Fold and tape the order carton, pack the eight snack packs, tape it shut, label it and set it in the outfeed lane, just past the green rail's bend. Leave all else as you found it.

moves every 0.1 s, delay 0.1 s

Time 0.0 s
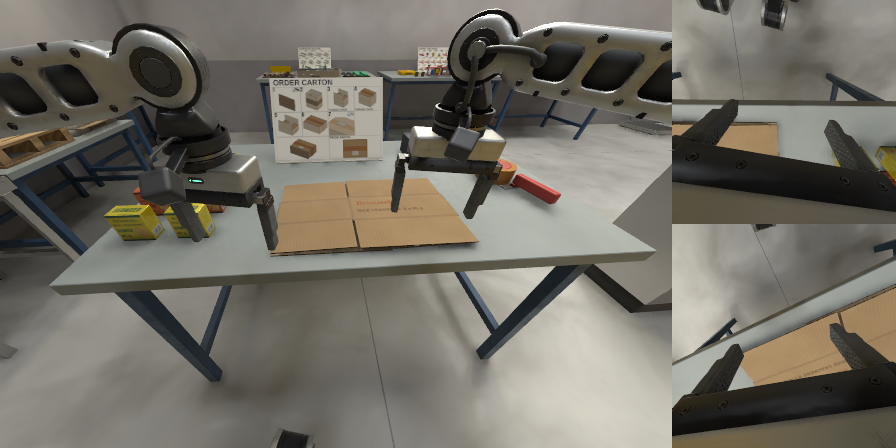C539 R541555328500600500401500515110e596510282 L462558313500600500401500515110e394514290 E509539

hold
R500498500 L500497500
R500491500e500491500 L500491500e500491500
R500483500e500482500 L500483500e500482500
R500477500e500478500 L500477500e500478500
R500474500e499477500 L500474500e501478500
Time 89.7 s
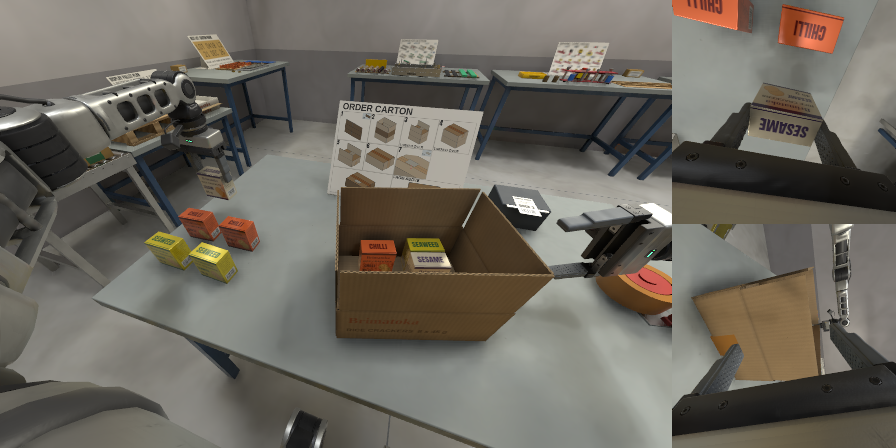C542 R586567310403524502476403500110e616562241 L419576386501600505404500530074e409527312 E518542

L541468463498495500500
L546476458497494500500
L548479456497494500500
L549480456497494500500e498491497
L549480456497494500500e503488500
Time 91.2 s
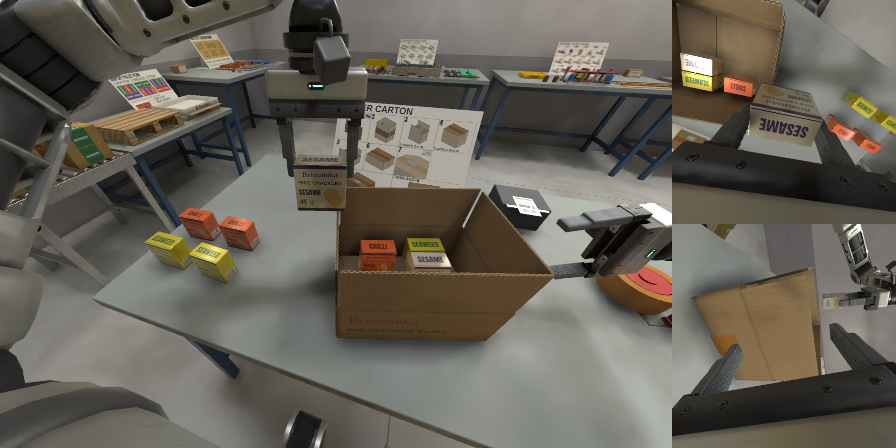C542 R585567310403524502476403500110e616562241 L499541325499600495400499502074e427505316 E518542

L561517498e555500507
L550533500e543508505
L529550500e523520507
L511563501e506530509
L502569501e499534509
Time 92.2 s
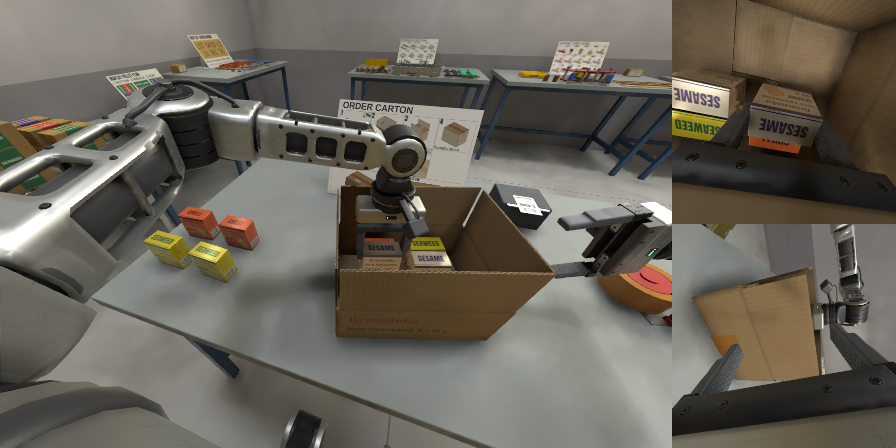C542 R585567310403524502476403500110e616562241 L523588325500600495400500502074e452523323 E518542

L500512504
hold
L500500500
hold
hold
L500479499
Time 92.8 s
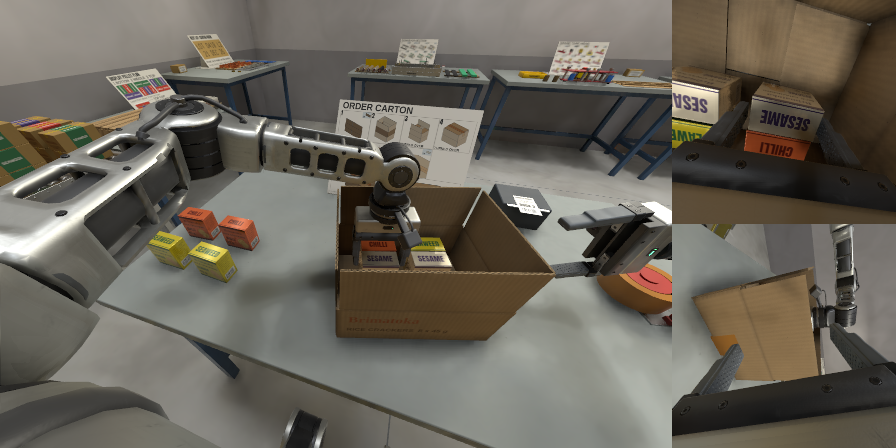C542 R586567310403524502476403500110e616562241 L523595326500600495400500502086e453527323 E518542

L500457497
L500443497e496469497
L499438497500500500504
L498435498
L492438498499500500504
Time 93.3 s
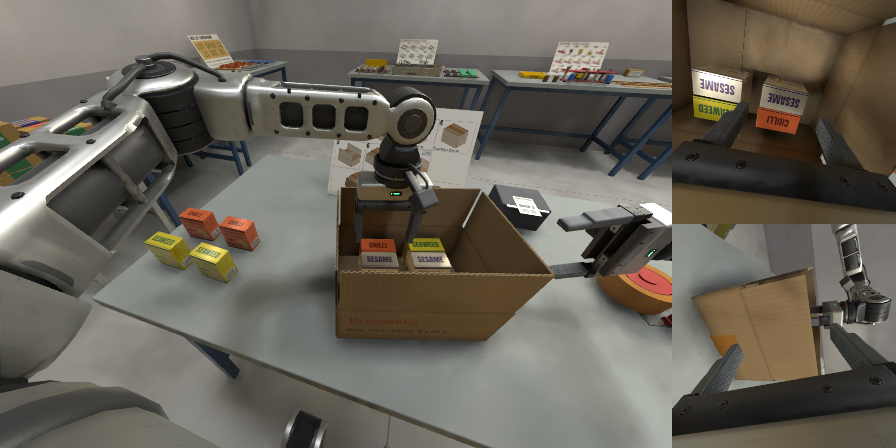C542 R586567310403524502476403500110e616562241 L523573325500600496400500502089e451516322 E518542

L472453499
L451471499500500501504e455488494
L438487501e443496491
L435497502e439505488
L434505505498501500500e440512484
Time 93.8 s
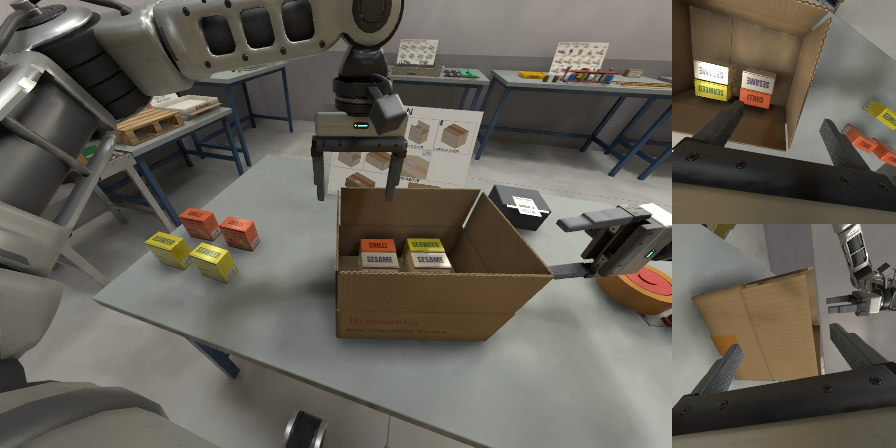C542 R586567310403524502476403500110e616562241 L505551325500600496400500502097e434507319 E518542

L435510509497502501503e445515481
L439518517495504502500
L444525524494507502500
L448531529492508502500
L451533532492508502500
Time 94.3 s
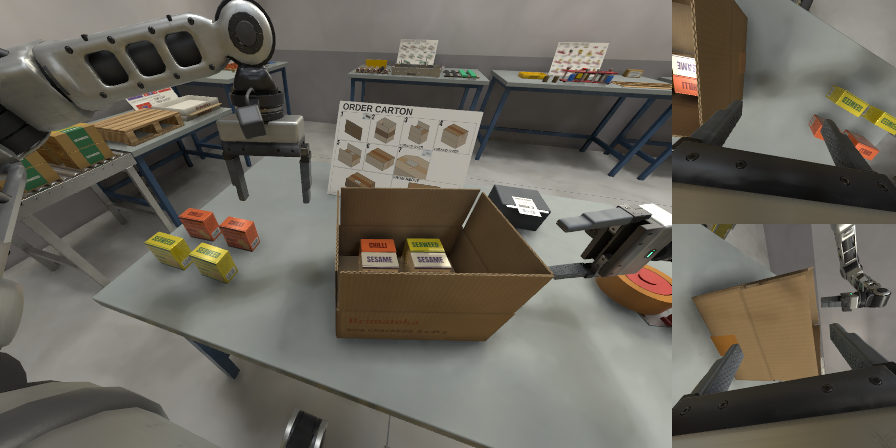C542 R586568310403524502476403500110e616562241 L471558332499599489400500508100e407517310 E518542

L452533533492508502500
L452533532492508502500e497509499
L452533532492509502500
L455530531493508502500
L472520519496505501500
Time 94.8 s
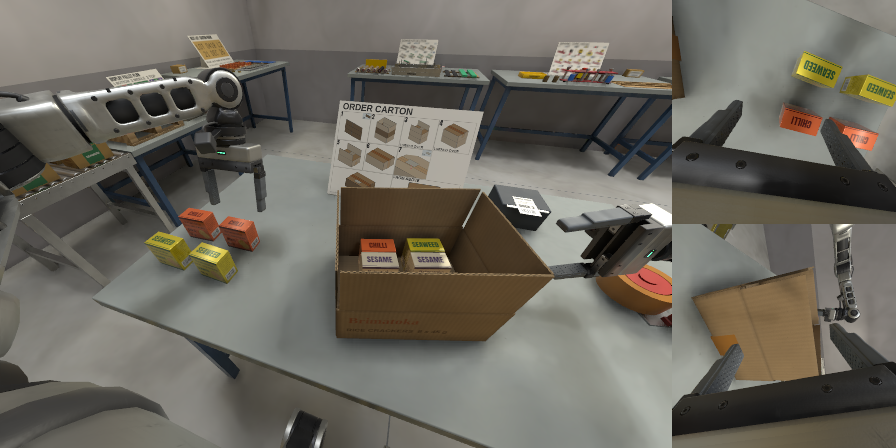C542 R586568310403524502476403500110e616562241 L445575349494596474403500524100e403524308 E518542

L490508507
hold
hold
hold
hold
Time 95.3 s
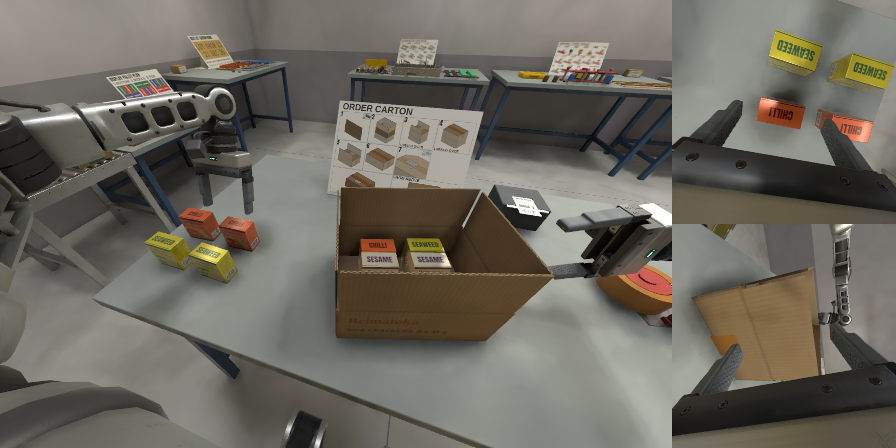C542 R586568310403524502476403500110e616562241 L437580354492595471404500528100e404526309 E518542

hold
L501500501
hold
L501500500
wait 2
L500523500500499500497
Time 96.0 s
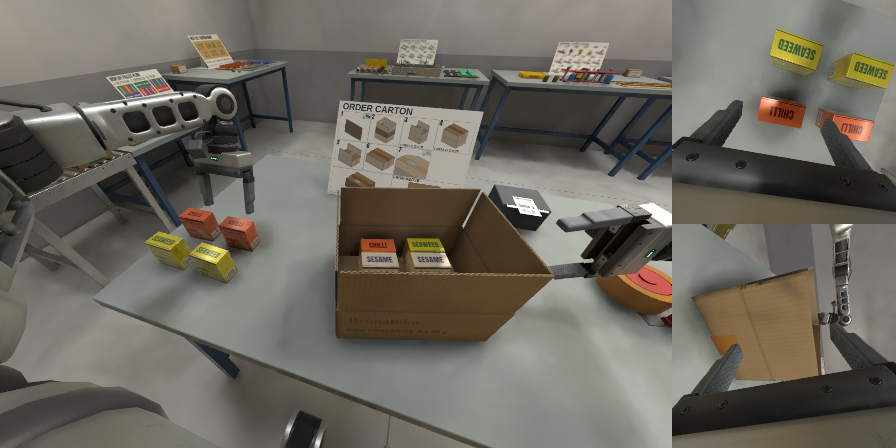C542 R586568310403524502476403500110e616562241 L438580354492595471404500528100e404526309 E518542

L500545500500499500490
L500545499
L501530500500500500500
L500515500
L500505500
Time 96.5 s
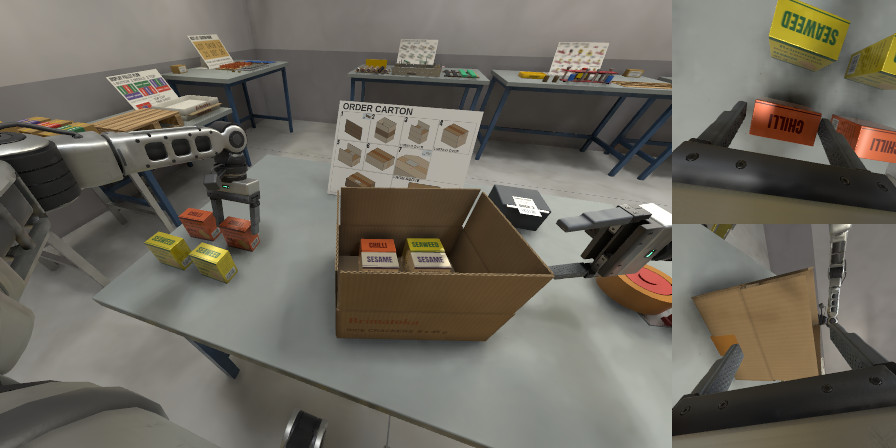C542 R586568310403524502476403500110e616562241 L438598354491595470404500527090e405532310 E518542

hold
L500500500500500500478
hold
hold
hold
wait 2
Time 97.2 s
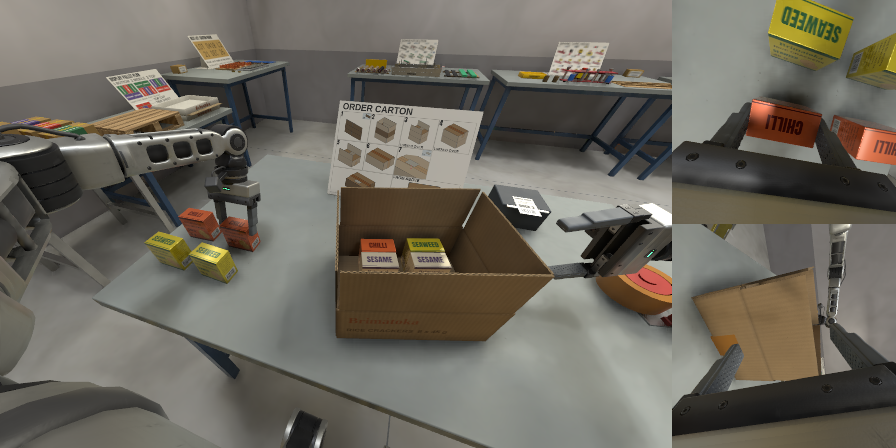C542 R586568310403524502476403500110e616562241 L438598354492595470404500527074e406533310 E518542

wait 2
L500500500500500500490
L500495500
L500471500e497487499
L501445500e496478496
L504434496500499500500e498477498
L510437491499498500500e500479498
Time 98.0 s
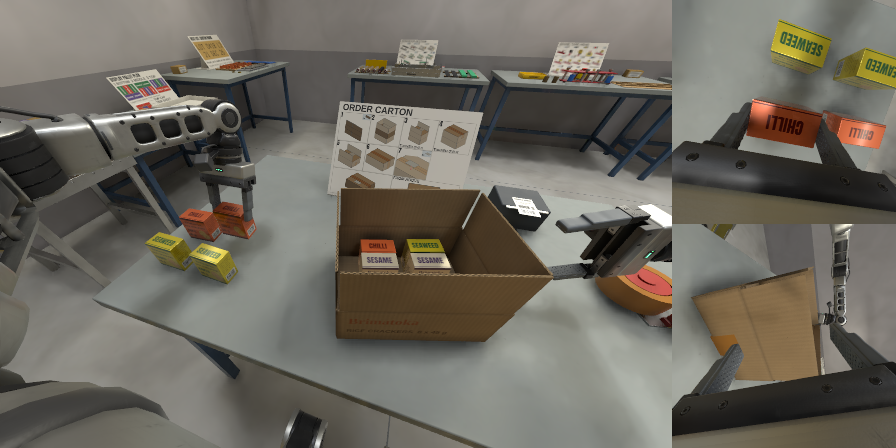C542 R586568310403524502476403500110e616562241 L438582354492595471404500527074e405528309 E518542

L522445481499497500500e502477499
L535455470498495501500e504472498
L543465463497494501500e506475499
L547473459497493500500e508483501
L548476458497492500500e511488504
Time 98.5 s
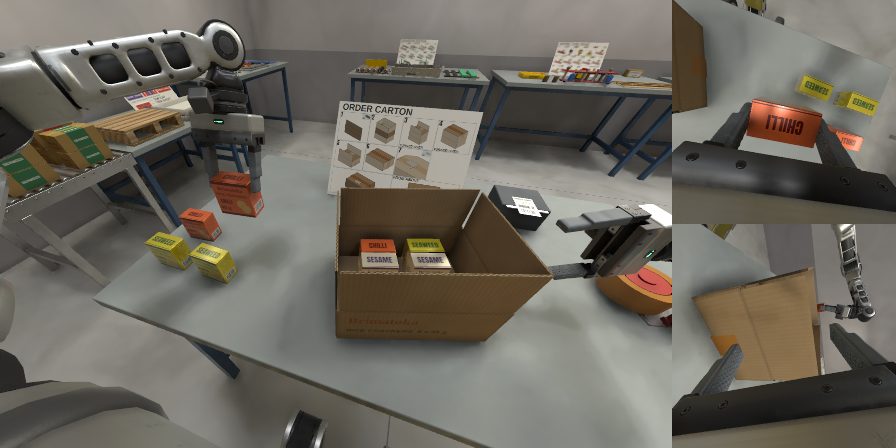C542 R586568310403524502476403500110e616562241 L455557340493595468402500519074e406515308 E518542

L549476458497492500500e514486505
L550476459497493500500e520483507
L551477461498493499500e525482508
L556482467498494499500e533482510
L562487475498495499500
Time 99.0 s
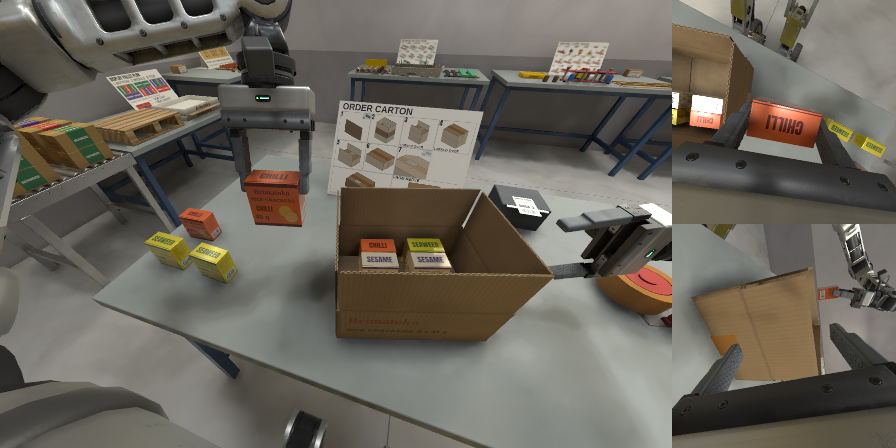C542 R586568310403524502476403500110e616562241 L481544318498593464400499506074e415506311 E518542

L566493485
L568497494
L569500498e565493507
L570501498e567495501
L570502498e569500496
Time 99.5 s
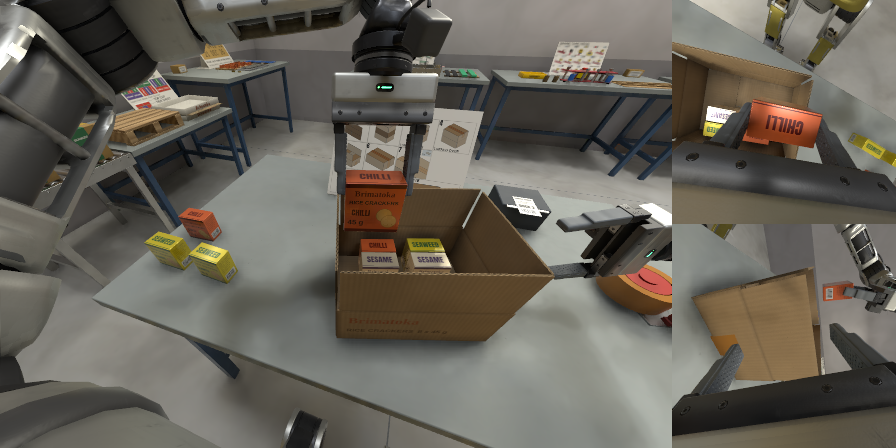C542 R585568310403524502476403500110e616562241 L517541312498593463400499503074e444499317 E518542

L569505499e569506491
L563518500e563516490
L553534500
L533552500
L514564500
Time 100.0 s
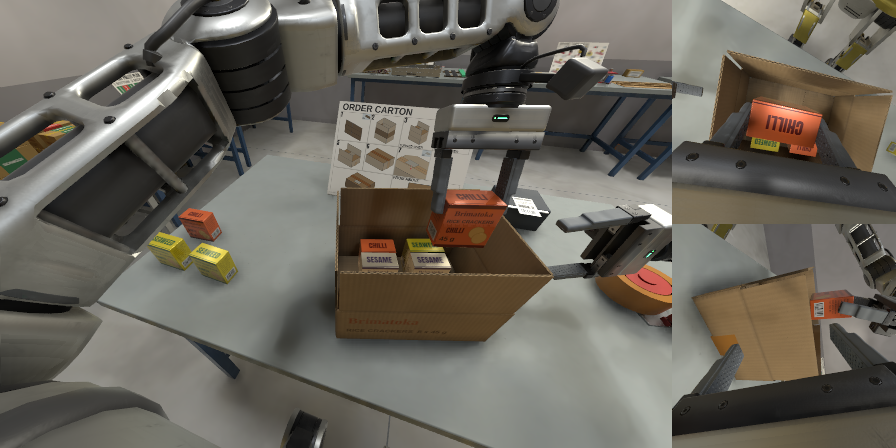C542 R585568310403524502476403500110e616562241 L548551311498593463400499503074e478505313 E518542

L504569501
L501568501e502532507
L500562501e504529504
L500554502500500500500e504527501
L500541505
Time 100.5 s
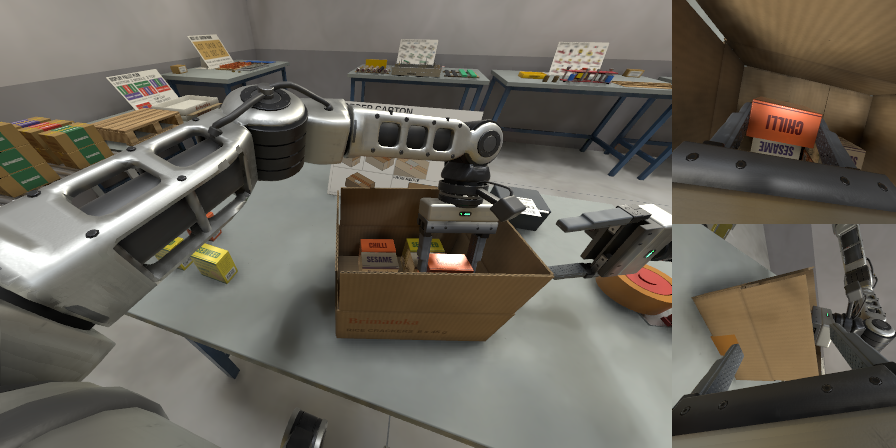C542 R585568310403524502476403500110e616562241 L550586312499593462400500502074e481522316 E518542

L500526506500500500512
L500512504
hold
hold
L500500500
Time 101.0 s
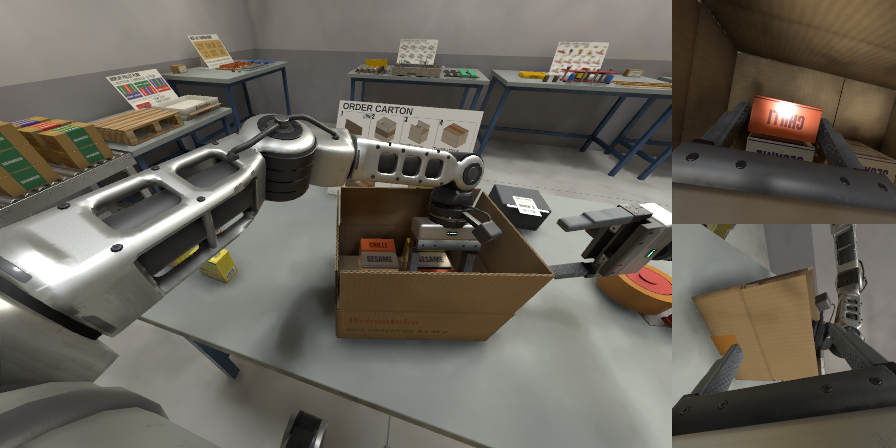C542 R586567310403524502476403500110e616562241 L550595313499593462400500502086e483530315 E518542

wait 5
L500500499
hold
hold
hold
L500479499
L500457498
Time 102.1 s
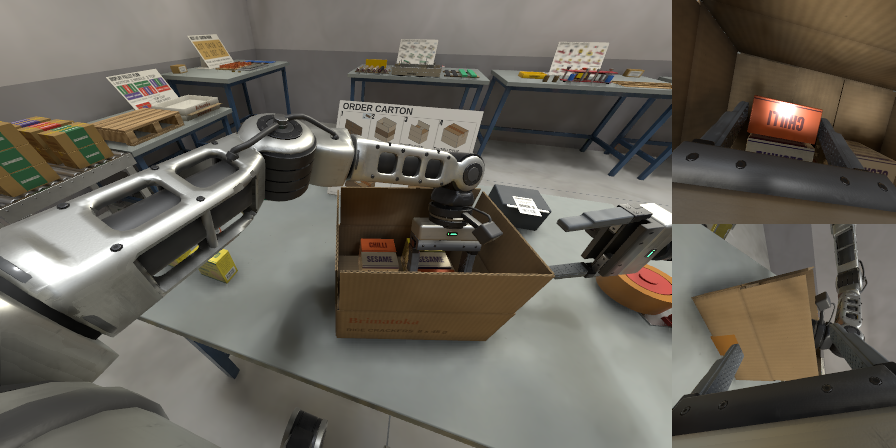C542 R586567310403524502476403500110e616562241 L550595313499593462400500502086e483530315 E518542

L500443497e495468499
L499438497500500500503e496465497
L497434497e495465495
L491437497500500500503e491468496
L472453498e470473504
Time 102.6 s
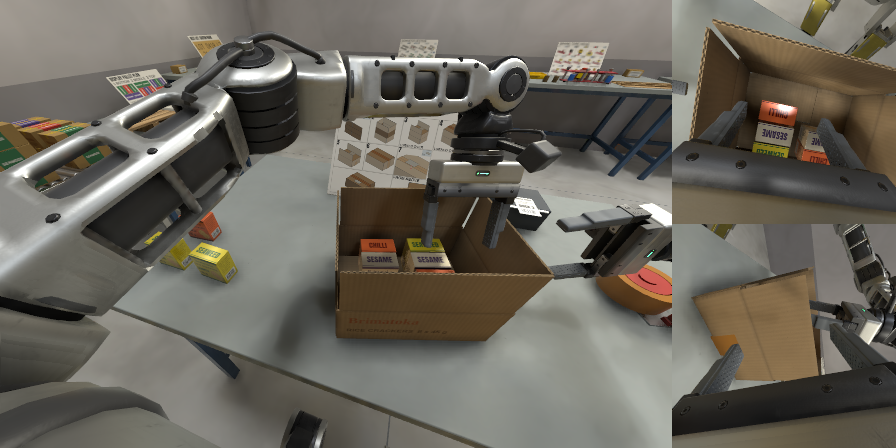C542 R586568310403524502476403500110e616562241 L549562312499593463400500502092e480513314 E518542

L451471500
L438487502
L434497501499500501504
L432501501e433498503
L432501502
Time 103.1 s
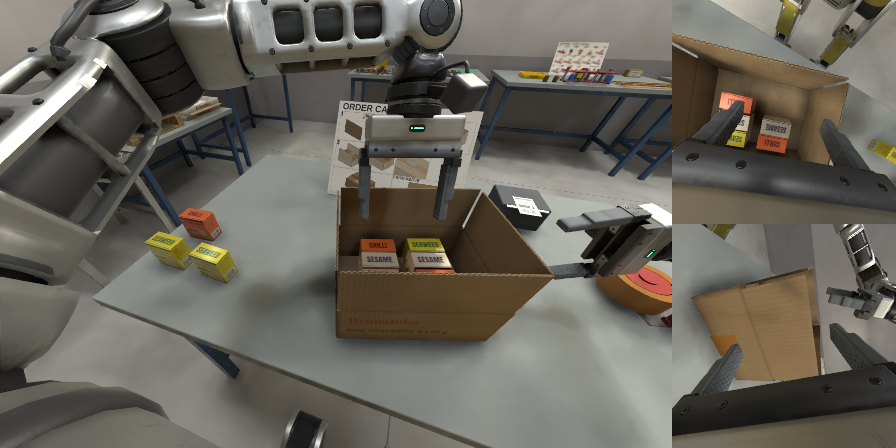C542 R586568310403524502476403500110e616562241 L520551312499593463400500502096e454505319 E518542

L432501501
L432502502500500500503
L433504507500501500500
L435508513500502501500e450513481
L439514522500504501500e458514481
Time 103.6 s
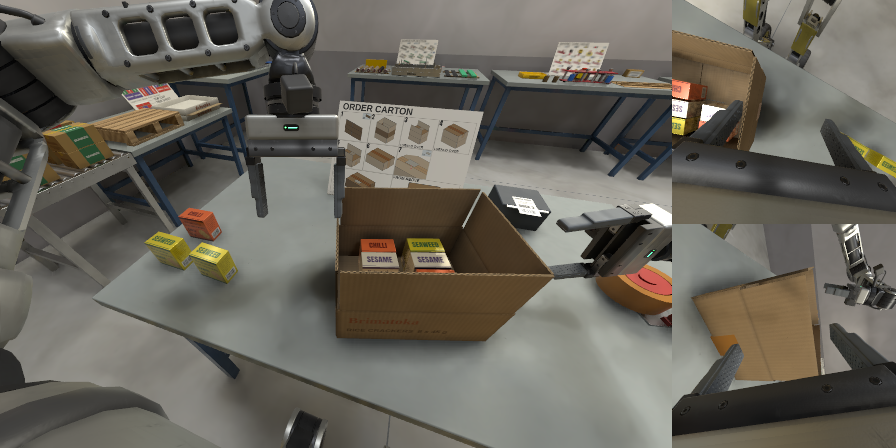C542 R586568310403524502476403500110e616562241 L484552314500593463400501503099e419508314 E518542

L443518530501505501500e466516483
L445522536501505501500e474517486
L446523537501505500500e480515488
L446523537501506500500e484514490
L446523538502506501500e489512493
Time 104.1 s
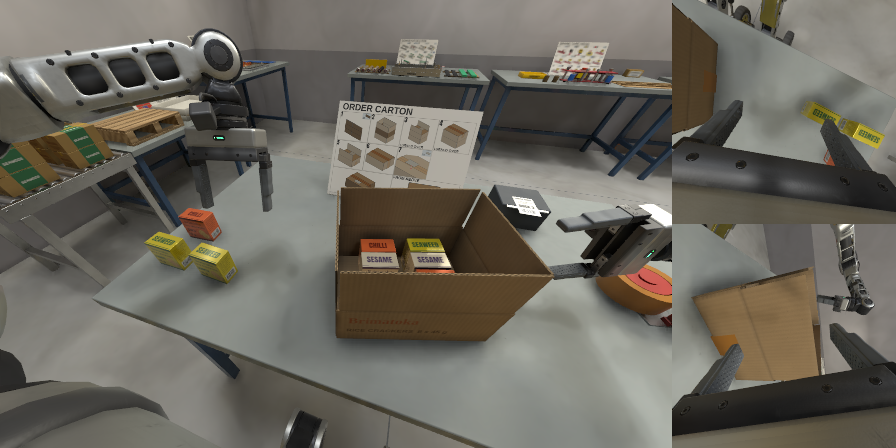C542 R586568310403524502476403500110e616562241 L454561331497594465401501511099e401516305 E518542

L446523538502505501500e493509495
L446523537502505501500e497508499
L446523537502506501500e500507501
L445524538502506501500e506506507
L445524538502506501500e511506511
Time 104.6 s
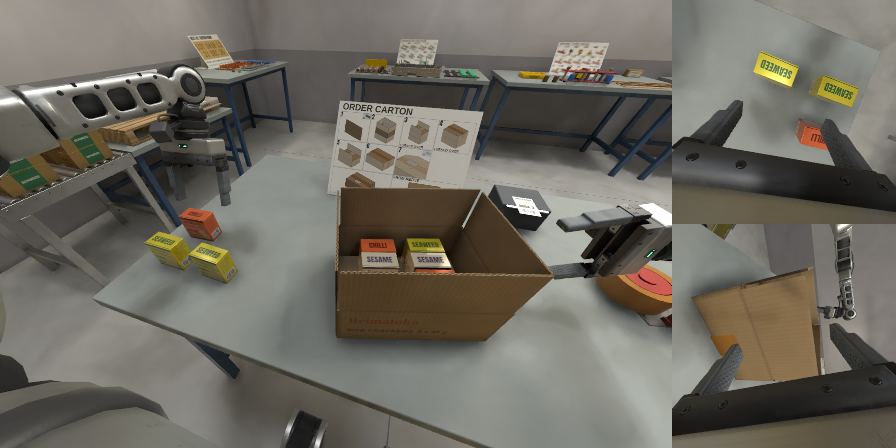C542 R586568310403524502476403500110e616562241 L425573352494595468402501521099e398521303 E518542

L449522535502505501500
L468514521
L488506508501502501500
hold
hold
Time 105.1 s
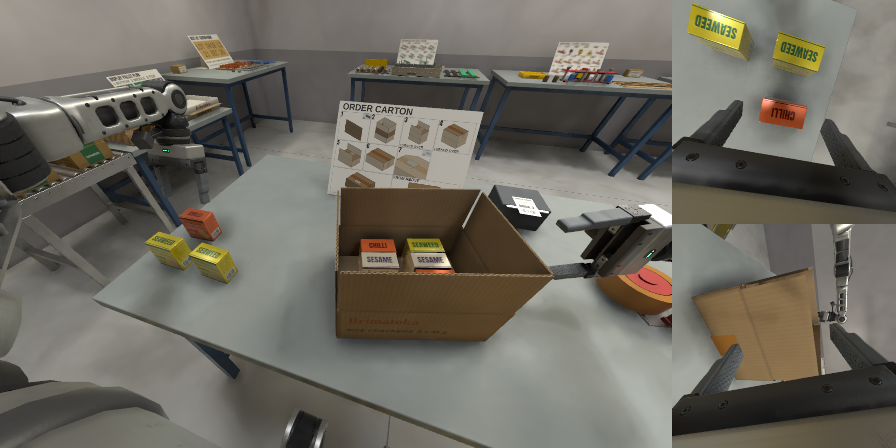C542 R586568310403524502476403500110e616562241 L408580363492595470404501527099e403524308 E518542

hold
hold
L500501500
L500501501
hold
hold
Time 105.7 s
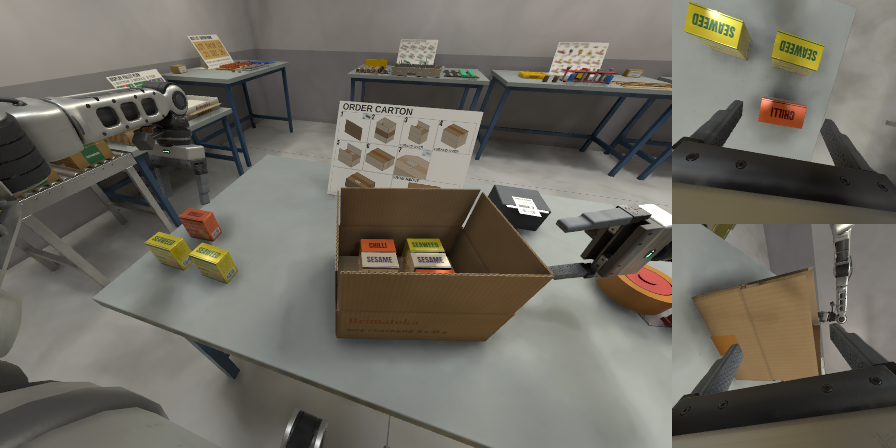C542 R586568310403524502476403500110e616562241 L408580363492595470404500527099e403524308 E518542

hold
L500524500
L500545500500501500491
L499544500
L500530500500501500500
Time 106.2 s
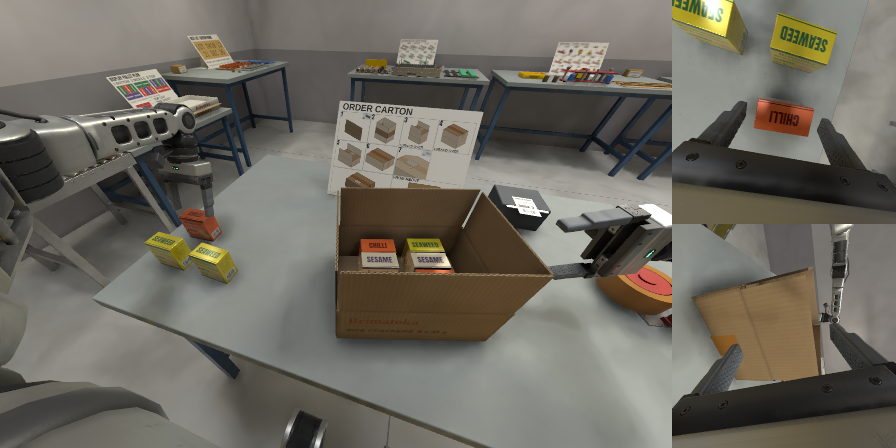C542 R586568310403524502476403500110e616562241 L408592363491595470404500527090e404528309 E518542

L500516500
hold
L500500500
L500499500500500500478
hold
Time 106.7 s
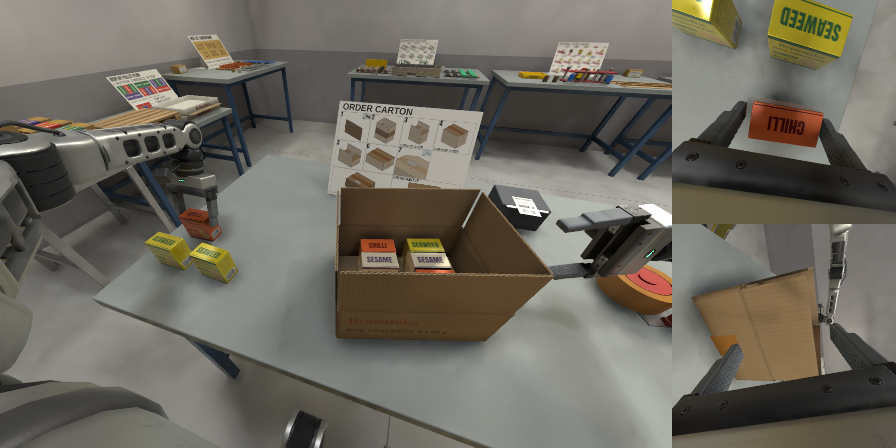C542 R586568310403524502476403500110e616562241 L408598364491595470404500528090e405532310 E518542

hold
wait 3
L501500500500500500490
L501495500
Re500501500 L500472500e496486497
L501446499e495475495
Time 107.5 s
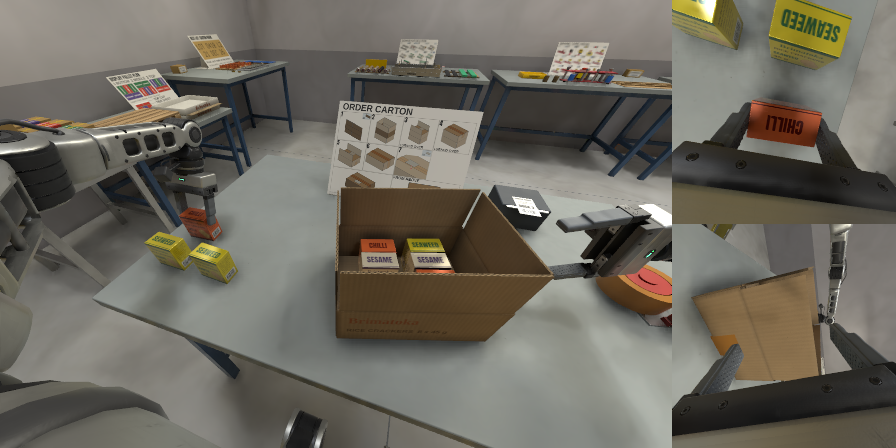C542 R586568310403524502476403500110e616562241 L408596363491595470404500528075e405531310 E518542

L509436494500499500500
L520441486499498500500
L534455477498497500500
L546467470498495500500
L552475466498494500500
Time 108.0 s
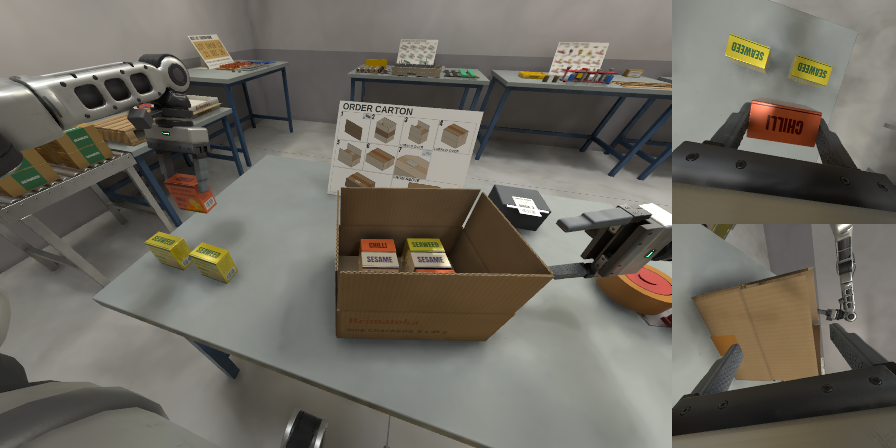C542 R586568310403524502476403500110e616562241 L419567356492595470403500525075e401520305 E518542

L554479464498495500500e498492496
L554480464498495500500e503485499
L555480464498494499500e508483503
L555480464497494499500e511485505
L555480464497494500500e516487509
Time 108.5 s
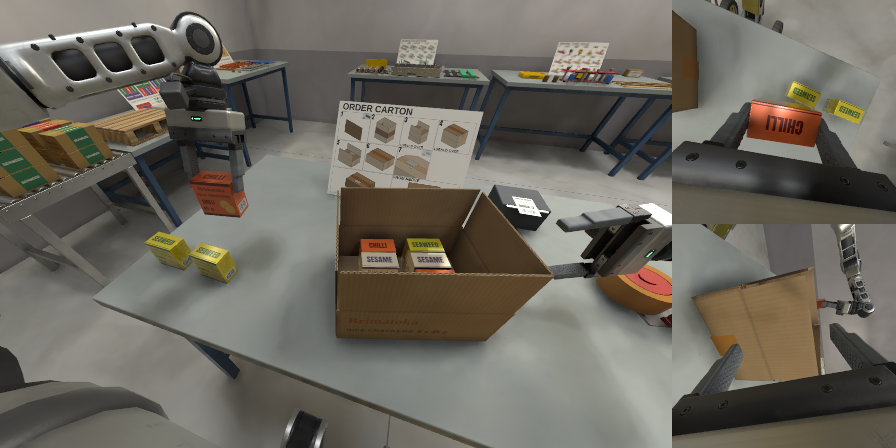C542 R586568310403524502476403500110e616562241 L448555337495594467401500515075e400514304 E518542

L556480464498494500500e519485510
L556480464498495499500e523484511
L557481466498495499500e529482512
L559483469498495499500e535480512
L563487477498496499500e544481514
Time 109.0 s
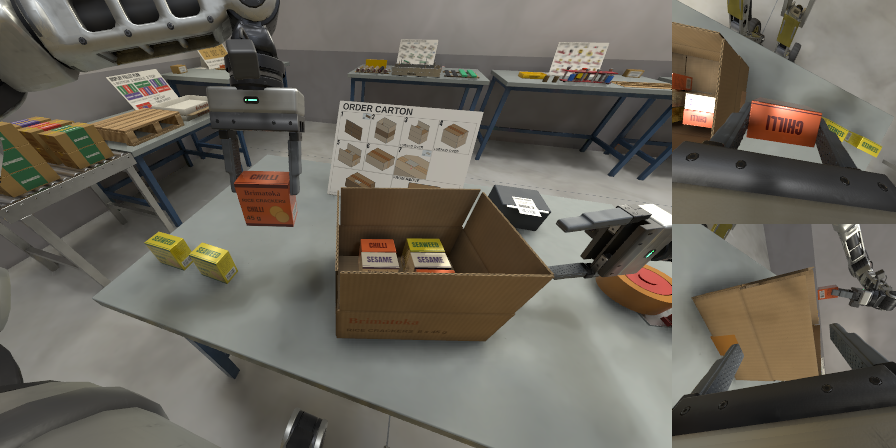C542 R586568310403524502476403500110e616562241 L475545320497593464400499506075e412505309 E518542

L566492485e553485515
L568497492e559489513
L568502496500499499500e561499512
L561517498
L549536499
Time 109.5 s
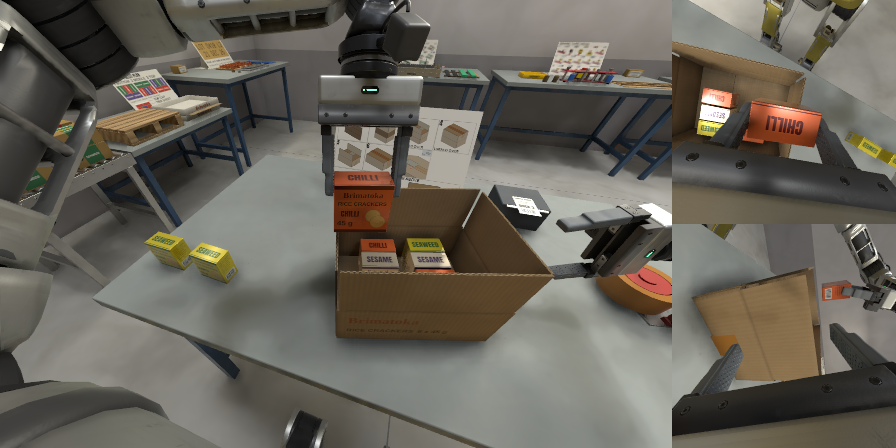C542 R585568310403524502476403500110e616562241 L512542312498593463400499503075e440498316 E518542

L529552499
L511563500e509528510
L502568500e502529509
L501568500e503531508
L501562501e504529506
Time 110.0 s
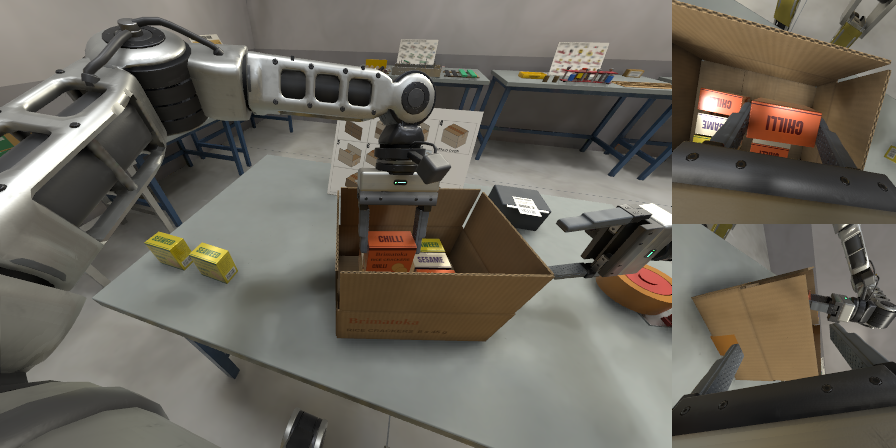C542 R586568310403524502476403500110e616562241 L523573312499593463400500502075e452511321 E518542

L500554502e506526504
L500540504500500500500
L500526505500500500511
L500512504
hold
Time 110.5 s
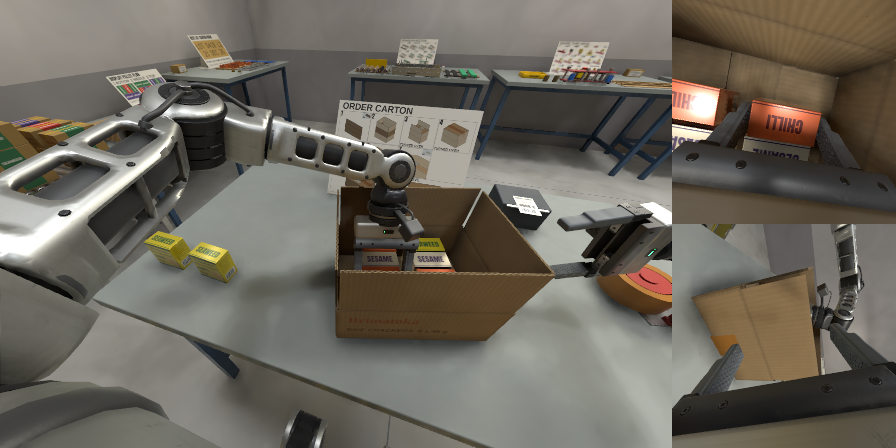C542 R586567310403524502476403500110e616562241 L523595314499593463400500502086e455523323 E518542

hold
L500500500
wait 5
L500499499
hold
hold
hold
L500480499
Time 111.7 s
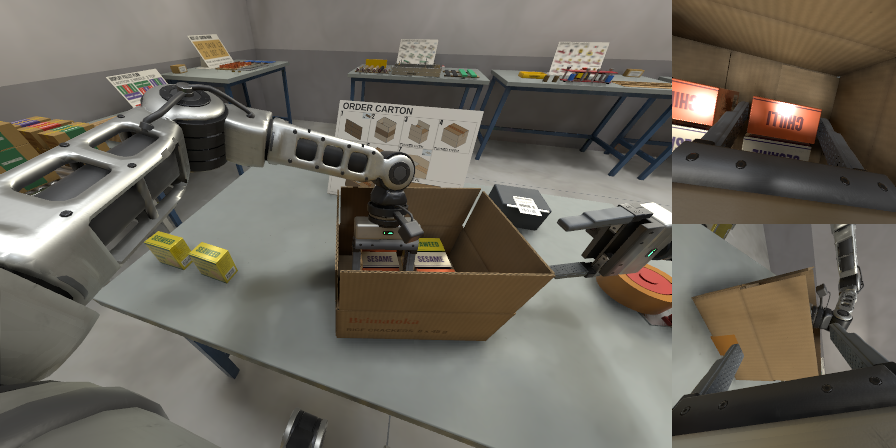C542 R586567310403524502476403500110e616562241 L523595314499593463400500502086e455524323 E518542

L500458498500500500503
L501443497e495470496
L500438497500500500503e496467494
L498435497e495467492
L492438497499500500503
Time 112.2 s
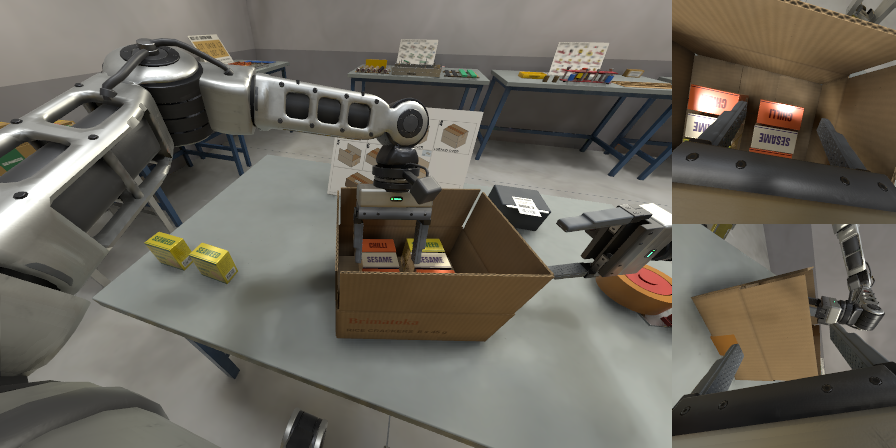C542 R586568310403524502476403500110e616562241 L523573313499593463400500502090e453512321 E518542

L472452499
L451470500499500501504
L439486501e443496491
L435497502500500500500e439502487
L433504503500501500500e440510484
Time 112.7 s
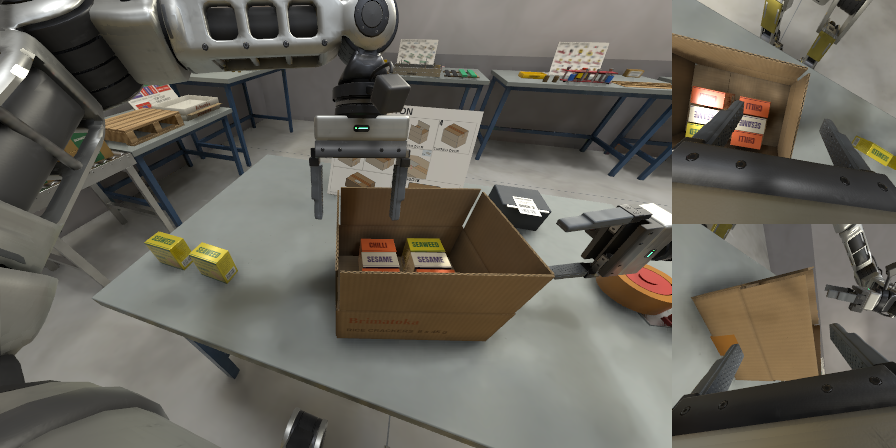C542 R586567310403524502476403500110e616562241 L504551312499593463400500502097e434503317 E518542

L433509505499503501503e445516482
L436517510498506501500e453520482
L439525515497508501500e461522483
L441531518496510502500e469522485
L442534519496511502500e475521486
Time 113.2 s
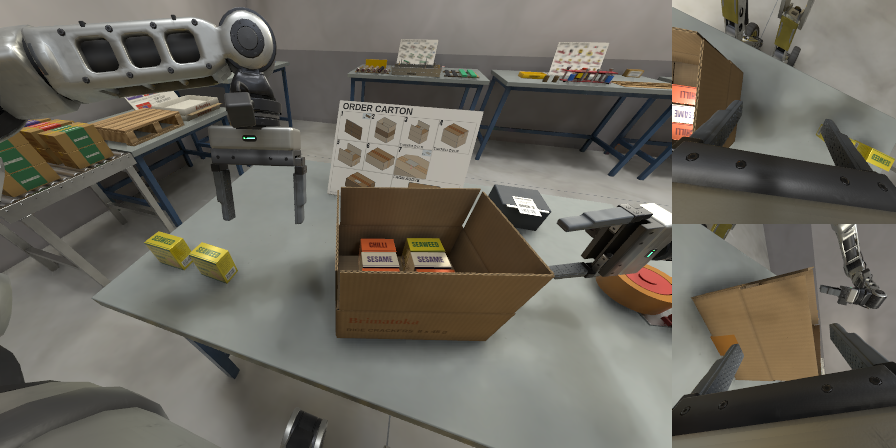C542 R586567310403524502476403500110e616562241 L470557317497592461400501509100e406512308 E518542

L443534519497512501500e479519486
L443534520497512501500e482518487
L443534520497512502500e486515489
L447533518497511502500e490510491
L466521511498507501500e495508496
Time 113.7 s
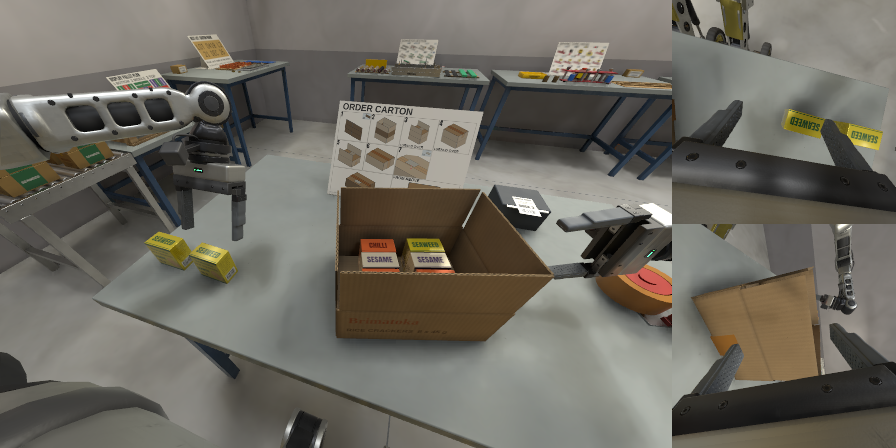C542 R586568310403524502476403500110e616562241 L439574327487589457405500530100e395522300 E518542

L487508504e498502498
hold
hold
L500523501
L500545501500500501490
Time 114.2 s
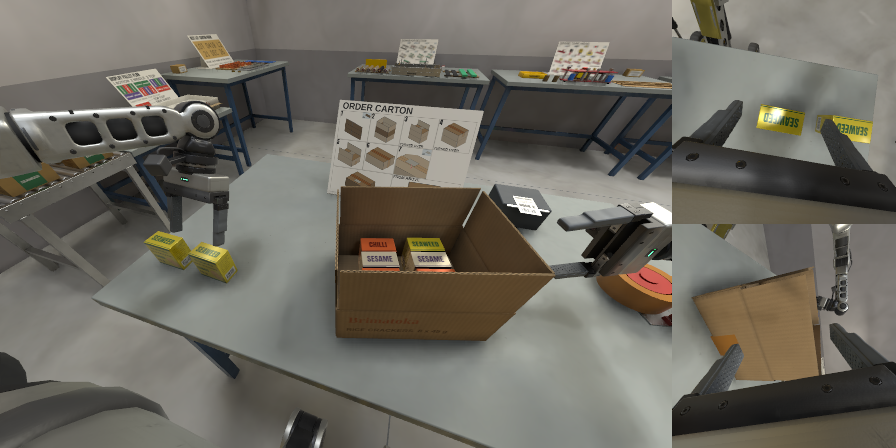C542 R586567310403524502476403500110e616562241 L430579330484588456407500536100e393522299 E518542

L500545500
L500531500
L500516500
hold
L500500500
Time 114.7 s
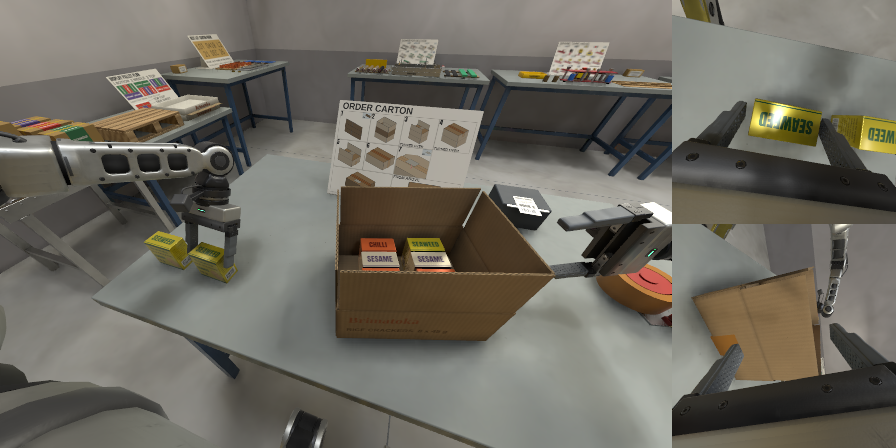C542 R586567310403524502476403500110e616562241 L430597330483588456407500536090e395527302 E518542

L500500500500500500478
L500500500
hold
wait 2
L500500500500500499490
hold
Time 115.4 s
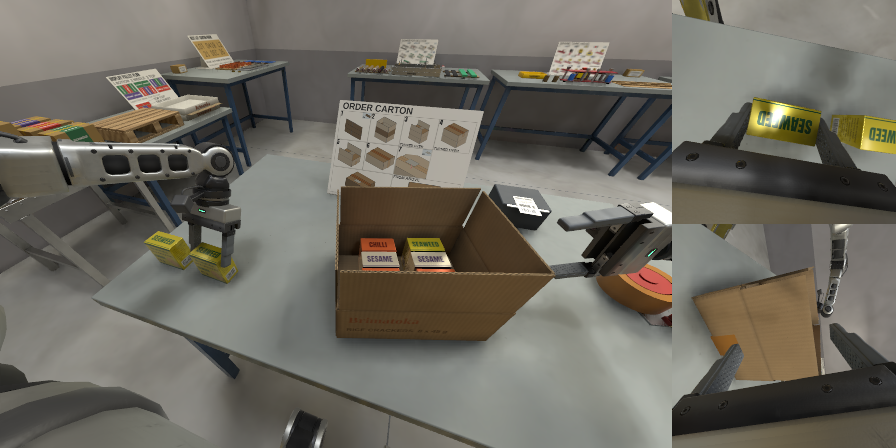C542 R586567310403524502476403500110e616562241 L430597330483588456407499536074e395527302 E518542

hold
L500472500
L502444499500499500500
L509435495500498500500
L518439490498497500500e502482500
